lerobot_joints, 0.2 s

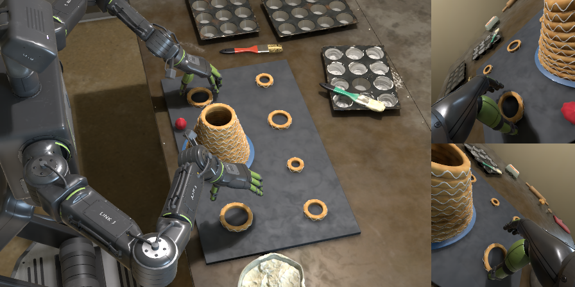R joints 90 56 -98 122 51 -67 69, 479 -189 893, 2 0 -100, 99 10 2, 96, tips 15 -10 123, 21 105 124, 4 107 124, -13 107 122, -28 104 102. L joints 82 62 -96 120 45 -60 65, 480 227 851, 2 0 -100, -99 10 -2, 94, tips 15 8 124, 21 -98 126, 4 -102 125, -12 -103 121, -28 -101 104. Torso joints 364. Base. Camera 202 -1134 2288, 15 62 -77, 97 -23 0
{"right_j1.pos": 90.4, "right_j2.pos": 56.2, "right_j3.pos": -97.6, "right_j4.pos": 121.6, "right_j5.pos": 50.9, "right_j6.pos": -66.7, "right_j7.pos": 69.2, "right_grip.pos": 100, "right_thumb_x.pos": 15.3, "right_thumb_y.pos": -9.8, "right_thumb_z.pos": 123.2, "right_index_x.pos": 21.0, "right_index_y.pos": 104.6, "right_index_z.pos": 124.0, "right_middle_x.pos": 4.0, "right_middle_y.pos": 107.2, "right_middle_z.pos": 124.3, "right_ring_x.pos": -12.7, "right_ring_y.pos": 107.3, "right_ring_z.pos": 121.8, "right_little_x.pos": -28.1, "right_little_y.pos": 104.4, "right_little_z.pos": 102.2, "left_j1.pos": 81.9, "left_j2.pos": 61.8, "left_j3.pos": -96.0, "left_j4.pos": 119.6, "left_j5.pos": 45.1, "left_j6.pos": -60.3, "left_j7.pos": 65.4, "left_grip.pos": 98, "left_thumb_x.pos": 15.1, "left_thumb_y.pos": 8.3, "left_thumb_z.pos": 123.9, "left_index_x.pos": 20.6, "left_index_y.pos": -98.4, "left_index_z.pos": 126.4, "left_middle_x.pos": 3.8, "left_middle_y.pos": -102.2, "left_middle_z.pos": 125.4, "left_ring_x.pos": -12.5, "left_ring_y.pos": -102.8, "left_ring_z.pos": 121.5, "left_little_x.pos": -28.2, "left_little_y.pos": -101.2, "left_little_z.pos": 104.1, "t1.pos": 363.8, "forward.pos": 0.0, "left.pos": 0.0, "turn_left.pos": 0.0}

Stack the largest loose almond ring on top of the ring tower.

{"right_j1.pos": 87.5, "right_j2.pos": 59.4, "right_j3.pos": -100.3, "right_j4.pos": 120.7, "right_j5.pos": 46.8, "right_j6.pos": -61.8, "right_j7.pos": 68.6, "right_grip.pos": 100, "right_thumb_x.pos": 15.3, "right_thumb_y.pos": -11.8, "right_thumb_z.pos": 123.2, "right_index_x.pos": 21.0, "right_index_y.pos": 105.6, "right_index_z.pos": 124.0, "right_middle_x.pos": 4.0, "right_middle_y.pos": 106.2, "right_middle_z.pos": 125.3, "right_ring_x.pos": -12.8, "right_ring_y.pos": 107.2, "right_ring_z.pos": 121.9, "right_little_x.pos": -28.1, "right_little_y.pos": 104.3, "right_little_z.pos": 102.3, "left_j1.pos": 81.8, "left_j2.pos": 61.7, "left_j3.pos": -96.0, "left_j4.pos": 119.6, "left_j5.pos": 45.1, "left_j6.pos": -60.3, "left_j7.pos": 65.4, "left_grip.pos": 97, "left_thumb_x.pos": 15.1, "left_thumb_y.pos": 8.2, "left_thumb_z.pos": 123.9, "left_index_x.pos": 20.8, "left_index_y.pos": -102.7, "left_index_z.pos": 124.9, "left_middle_x.pos": 3.7, "left_middle_y.pos": -101.9, "left_middle_z.pos": 125.4, "left_ring_x.pos": -12.5, "left_ring_y.pos": -102.8, "left_ring_z.pos": 121.4, "left_little_x.pos": -28.4, "left_little_y.pos": -101.6, "left_little_z.pos": 104.1, "t1.pos": 364.2, "forward.pos": -0.2, "left.pos": 0.0, "turn_left.pos": 0.0}
